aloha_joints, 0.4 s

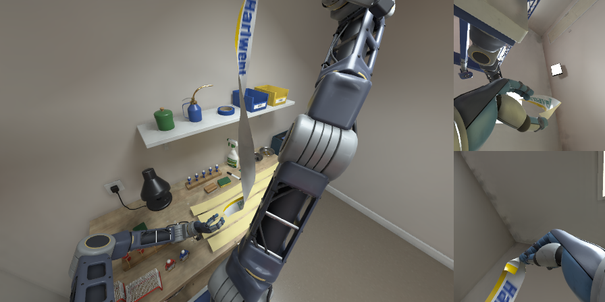R joints 85 24 28 34 -55 -111 143, 379 -337 1886, 33 91 -26, 8 24 97, 0, tips 6 40 104, 16 33 102, 5 39 53, -8 36 47. L joints 13 100 52 96 -135 -69 -44, 488 -253 1100, 5 -98 17, 85 -4 -53, 48, tips 12 -9 105, 20 -70 105, 5 -70 105, -8 -34 55. Torso joints 767. Head -35 35. Camera 135 -51 1775, 67 -47 -57, -57 -82 0
[0.220, 1.750, 0.905, 1.676, -2.357, -1.197, -0.769, 0.60, 0.012, -0.009, 0.105, 0.020, -0.070, 0.105, 0.005, -0.070, 0.105, -0.008, -0.034, 0.055, 1.492, 0.416, 0.486, 0.588, -0.964, -1.929, 2.496, 0.00, 0.006, 0.040, 0.104, 0.016, 0.033, 0.102, 0.005, 0.039, 0.053, -0.008, 0.036, 0.047, 0.767, -0.610, 0.610]

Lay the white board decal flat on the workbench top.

[0.133, 1.768, 0.941, 1.598, -2.322, -1.182, -0.757, 0.60, 0.012, -0.009, 0.105, 0.020, -0.070, 0.105, 0.005, -0.070, 0.105, -0.008, -0.034, 0.056, 1.492, 0.416, 0.486, 0.588, -0.963, -1.929, 2.496, 0.00, 0.013, 0.049, 0.101, 0.016, 0.030, 0.100, 0.005, 0.038, 0.053, -0.008, 0.036, 0.047, 0.767, -0.613, 0.613]
